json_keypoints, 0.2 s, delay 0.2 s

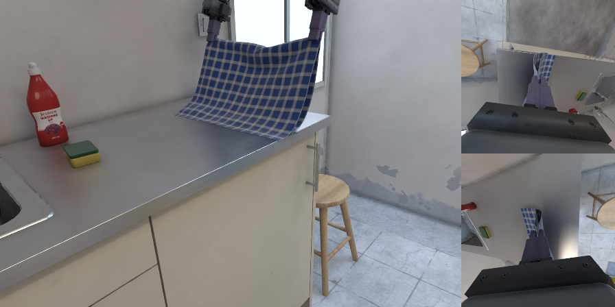R 589 -112 1147, 30 21 -93, -77 -53 -37, 3. L 351 225 1148, 30 21 -93, 76 53 37, 3. Base. Camera 736 1096 1203, -14 -91 -38, -98 18 -7
{"right": {"points": [552.8, -136.6, 1258.9, 597.8, -105.9, 1151.4, 580.3, -118.0, 1143.0]}, "left": {"points": [314.8, 199.7, 1259.2, 359.9, 231.4, 1152.0, 342.5, 219.1, 1143.5]}, "base": [0.0, 0.0, 0.000]}

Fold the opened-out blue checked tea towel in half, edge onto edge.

{"right": {"points": [553.1, -136.6, 1259.0, 599.2, -105.1, 1152.1, 579.7, -118.6, 1142.7]}, "left": {"points": [315.2, 199.8, 1259.4, 361.5, 232.4, 1152.8, 341.8, 218.5, 1143.1]}, "base": [-93.6, -66.6, 0.000]}
